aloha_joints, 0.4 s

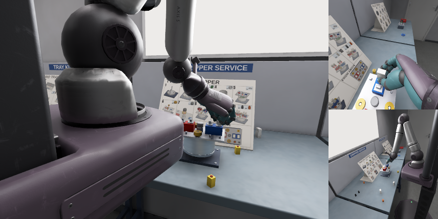R joints 14 29 20 140 53 -47 28, 451 -53 149, 54 16 -83, 28 -96 0, 10, tips 15 35 124, 23 59 126, 3 59 125, -10 43 56, -22 42 51. Torso joints 786. Base. Camera -107 -240 311, 78 58 -23, 60 -80 1
[0.246, 0.502, 0.350, 2.451, 0.932, -0.828, 0.484, 0.10, 0.015, 0.035, 0.124, 0.023, 0.059, 0.126, 0.003, 0.059, 0.125, -0.010, 0.043, 0.056, -0.022, 0.042, 0.051, 0.786, 0.000, 0.000, 0.000]

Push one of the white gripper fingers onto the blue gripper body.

[0.243, 0.560, 0.346, 2.445, 0.893, -0.864, 0.523, 0.00, 0.020, 0.070, 0.107, 0.020, 0.040, 0.118, 0.005, 0.043, 0.117, -0.010, 0.043, 0.056, -0.021, 0.041, 0.052, 0.786, 0.000, 0.000, 0.000]
